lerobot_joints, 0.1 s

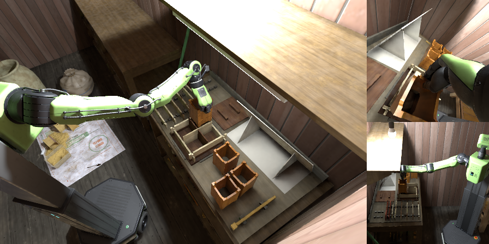R joints 45 49 45 -107 98, 422 -660 233, 5 6 -100, -75 -66 -8, 2, tips 16 38 124, 24 55 125, 9 55 125, -10 38 59. Torso joints 848. Base. Camera -265 -771 1054, 57 19 -80, 22 -97 -8
{"j1.pos": 45.2, "j2.pos": 48.6, "j3.pos": 44.6, "j4.pos": -107.0, "j5.pos": 97.9, "grip.pos": 2, "thumb_x.pos": 15.8, "thumb_y.pos": 37.6, "thumb_z.pos": 124.3, "index_x.pos": 24.2, "index_y.pos": 54.5, "index_z.pos": 125.4, "middle_x.pos": 9.3, "middle_y.pos": 55.0, "middle_z.pos": 125.3, "ring_x.pos": -10.2, "ring_y.pos": 38.2, "ring_z.pos": 59.0, "t1.pos": 848.4, "forward.pos": 0.0, "left.pos": 0.0, "turn_left.pos": 0.0}

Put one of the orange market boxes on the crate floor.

{"j1.pos": 44.7, "j2.pos": 48.7, "j3.pos": 44.4, "j4.pos": -107.0, "j5.pos": 97.7, "grip.pos": 0, "thumb_x.pos": 19.2, "thumb_y.pos": 67.2, "thumb_z.pos": 109.9, "index_x.pos": 20.8, "index_y.pos": 41.0, "index_z.pos": 118.8, "middle_x.pos": 5.7, "middle_y.pos": 41.9, "middle_z.pos": 118.3, "ring_x.pos": -10.2, "ring_y.pos": 38.1, "ring_z.pos": 59.1, "t1.pos": 848.5, "forward.pos": 0.0, "left.pos": 0.0, "turn_left.pos": 0.0}
